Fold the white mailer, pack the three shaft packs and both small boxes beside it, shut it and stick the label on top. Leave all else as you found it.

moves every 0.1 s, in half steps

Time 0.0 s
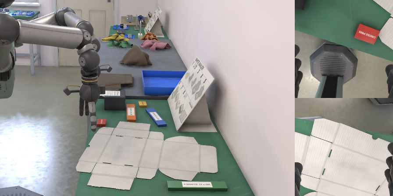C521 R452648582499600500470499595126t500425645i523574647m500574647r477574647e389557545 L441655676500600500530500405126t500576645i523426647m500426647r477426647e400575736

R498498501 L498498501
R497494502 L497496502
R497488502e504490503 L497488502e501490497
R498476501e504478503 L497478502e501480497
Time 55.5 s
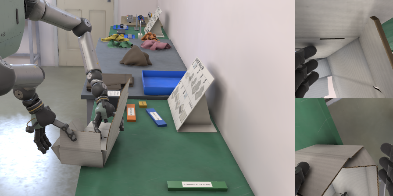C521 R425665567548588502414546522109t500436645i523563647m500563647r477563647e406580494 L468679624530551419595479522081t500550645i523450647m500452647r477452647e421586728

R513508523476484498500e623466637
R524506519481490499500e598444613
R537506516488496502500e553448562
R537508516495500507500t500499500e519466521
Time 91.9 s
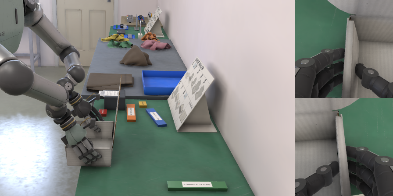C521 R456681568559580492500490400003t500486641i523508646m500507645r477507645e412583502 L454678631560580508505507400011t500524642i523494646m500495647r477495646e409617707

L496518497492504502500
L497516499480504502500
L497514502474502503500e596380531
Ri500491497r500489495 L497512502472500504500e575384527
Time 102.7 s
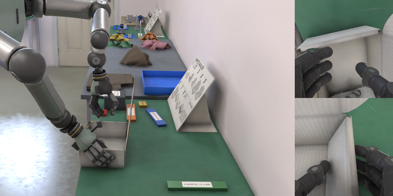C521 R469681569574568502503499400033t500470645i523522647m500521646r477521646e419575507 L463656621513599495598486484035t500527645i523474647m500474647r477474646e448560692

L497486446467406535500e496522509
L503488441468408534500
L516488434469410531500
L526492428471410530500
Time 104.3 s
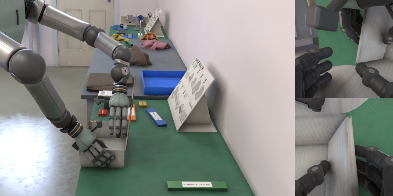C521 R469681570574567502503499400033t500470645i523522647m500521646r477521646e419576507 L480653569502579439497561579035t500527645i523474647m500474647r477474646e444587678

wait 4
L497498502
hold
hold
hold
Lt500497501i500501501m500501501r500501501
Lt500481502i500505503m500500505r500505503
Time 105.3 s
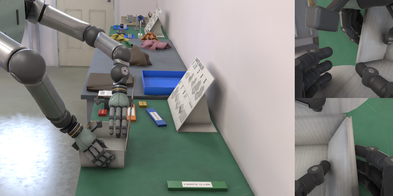C521 R469681570574567502503499400033t500470645i523522647m500521646r477521646e419576507 L480653569502579439498561579034t500526645i523474647m500474647r477474647e444587679

Lt500460499i500505508m500510507r500505508
Lt500443489i500513507m500516507r500513508
Lt500448484i500513505m500517504r500513505
Li500511502r500511502
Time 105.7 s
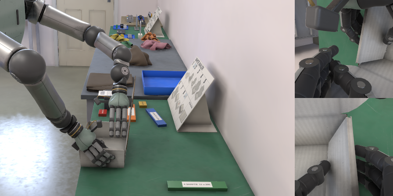C521 R469681570574567502503499400033t500470645i523522647m500521646r477521646e419576507 L480653569502579439498561579000t500484645i523485655m500474657r477485655e444587679

L498498501498500501500m500517498
Lt500487492i500514496m500525495r500513497
Lt500491494i500554461m500571460r500555460
Lt500500493i500557399m500578398r500558396
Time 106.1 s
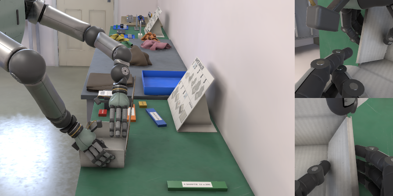C521 R469681570574567502503499400033t500470645i523522647m500521646r477521646e419576507 L480653569502579438497562579000t500487647i523519640m500479656r477520640e444587679

Lt500507492i500515376m500539365r500514372
Lt500503488i500477400m500524365r500473397
Lt500499489i500460451
L498498501t500494493i500469476r500470477
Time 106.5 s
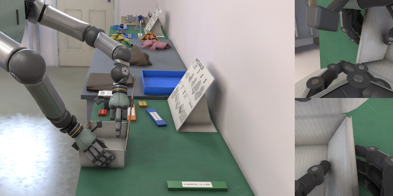C521 R469681570574567502503499400033t500470645i523522647m500521646r477521646e419576507 L480653569502579438497562579000t500508643i523539544m500500649r477540541e444587679

Lt500492495
Lr500466478
Rt500507499i500495499m500496500r500497500 L498500501t500489495
Rt500516495i500491497m500492498r500493498 L498504501
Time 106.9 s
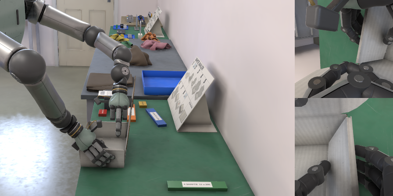C521 R469681570574567502503499400031t500472645i523521647m500520646r477520646e419576507 L480654569502579438497562579000t500513642i523539544m500504647r477540540e444587679

Rt500524491i500486495m500487496r500488496 L498512501t500486496r500466479
Rt500524490i500486494m500487495r500489496 L498520501
Rt500519493i500486496m500486496r500487497 L497522502t500485496
Rt500510497i500491498 L498514501
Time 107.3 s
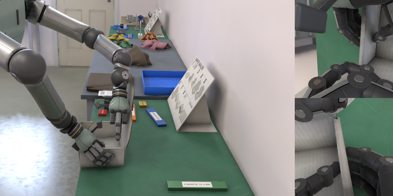C521 R470681569574567501503499400004t500489639i523510643m500511644r477512644e419576507 L480658569502579438497562579000t500513642i523539544m500505647r477540540e443589678

Rt500503501i500495500m500493499r500492499 L498506501r500463479
Rt500505499i500494499m500492498r500491497 Lr500460479
L498500501r500456480
Rt500509497i500493498m500491497r500490496 Lr500463479
Rt500511495i500492497m500490496r500489495 Lr500461480
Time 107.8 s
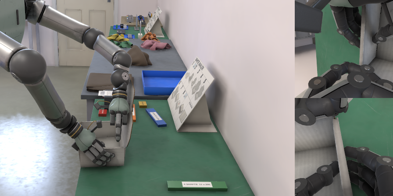C521 R470681569574567502503499400004t500488641i523508644m500509645r477510645e419576507 L480659569502579438497562579000t500513641i523539544m500505647r477540539e443589678

Rt500513494m500489495r500488495 Lr500458480
Rt500515494i500490496m500487495r500486495 Lt500484496r500455481
Lr500452482
L497500502r500450482
Rr500486494 L495508503r500449481
L492518502r500458480
L492522502r500464481
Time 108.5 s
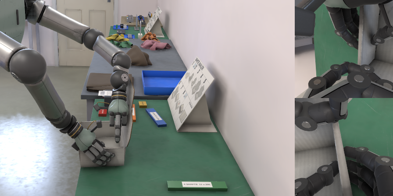C521 R469681569574567502503499400003t500487642i523507645m500509645r477510645e419575507 L479661569502579438497562579000t500513641i523539544m500505647r477539537e442591678

L494520501r500466482
L497516502
L497516502
L498514501
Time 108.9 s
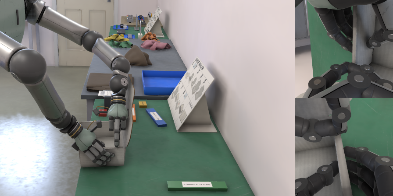C521 R469681569574567502503499400003t500487642i523507645m500509645r477510645e419575507 L479665570502579438497562579000t500513641i523539544m500505647r477540539e441593678

L498514501
L498516501
L498518501t500485496
hold
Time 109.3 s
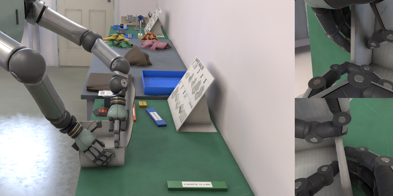C521 R469681569574567502503499400003t500487642i523508645m500509645r477510645e419575507 L479666570502578438497562578000t500512641i523539544m500504647r477540539e441593677

hold
Lt500485496
Lt500485497
Lt500485496
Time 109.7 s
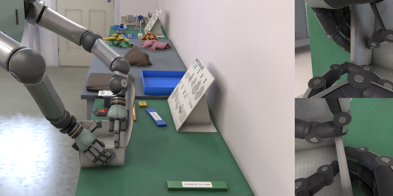C521 R469681569574567502503499400003t500487642i523508645m500509645r477510645e419576507 L479666569502578438497562578000t500512640i523539544m500504647r477540539e441593677

Rt500514494m500487494r500485493 L498520501t500485497
L498524501t500485496
L497526502t500485497
L497528504t500485496
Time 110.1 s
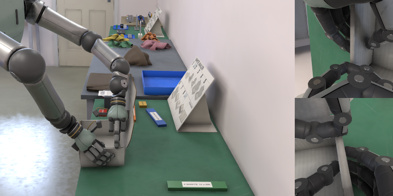C521 R469681569574567501503499400004t500487642i523508645m500508645r477509645e419576507 L479666569502578438498562578000t500512640i523539544m500504647r477540539e441593677

L497528504t500485497
Lt500485496
Lt500486497
Lt500485496
Lt500486497
Lt500485496
Lt500486497
L497522502t500485496
L497514502t500486497
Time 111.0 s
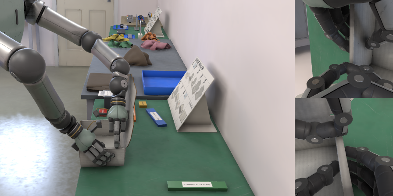C521 R469681569574567501503499400004t500487642i523508645m500508645r477509645e419576507 L479666569502578438498562578000t500512640i523539544m500504646r477540539e441593677

L497498502t500485496
L497482502t500486497
L498468501t500484496
L498460501t500485497
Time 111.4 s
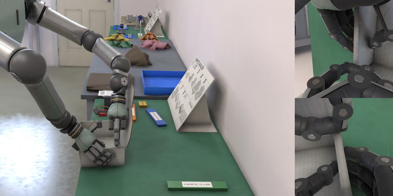C521 R470681569574567502503499400004t500487642i523507645m500508645r477509645e419576507 L479663569502579438497562579000t500513641i523539544m500504646r477540539e442592678

L497468502t500484496
Ri500492497m500487494 L498480501t500485497
L498490501t500484496
Lt500485497
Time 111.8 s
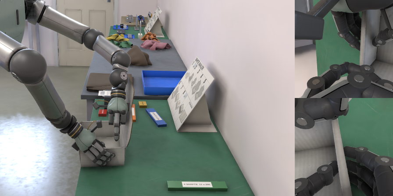C521 R470681570574567502503499400004t500487642i523507645m500508645r477509645e419576507 L479658569502579438497562579000t500513641i523539544m500505646r477540539e442590679

Lt500484496
hold
Rt500511495i500494497m500490495r500489494
Rt500504498i500498499m500497498r500496498
Rt500499500i500501500m500501500r500501500
hold
Rt500499500i500501500m500501500
R498500501t500499500i500501500r500501500
Rt500497500i500503500m500503500r500503500
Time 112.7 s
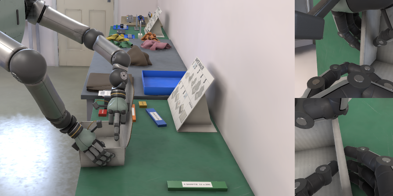C521 R469681570574567502503499400008t500484643i523509645m500510646r477512646e419576507 L479658569502579438497562579000t500513641i523539544m500505646r477540539e442590679

Rt500491501i500510500m500510500r500510500
Rt500485502i500515501m500515501r500514501
Rt500488502i500514501
Rt500493501r500507501
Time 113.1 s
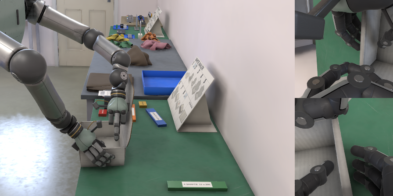C521 R469681570574567502503499400031t500474644i523521646m500522646r477523646e419576507 L479658569502579438497562579000t500513641i523539544m500505646r477540539e442590679

hold
Rt500501500
Rt500501500
hold
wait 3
